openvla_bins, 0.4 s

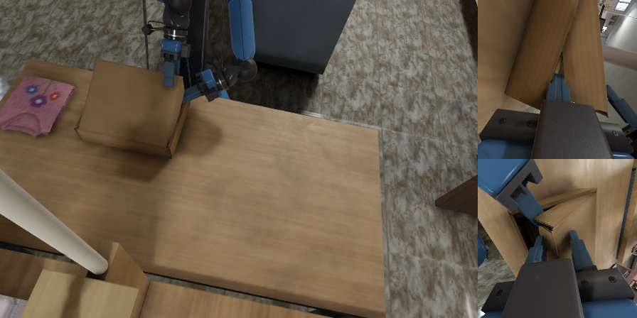R -206 -238 991, -17 88 44, -9 43 -90, 41. L -184 -195 1045, -91 40 6, -23 -38 -90, 0. Base. Camera 901, 10 -49 -87

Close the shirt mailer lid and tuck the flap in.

128 128 127 128 128 128 106 128 128 129 128 128 128 12 128 128 128
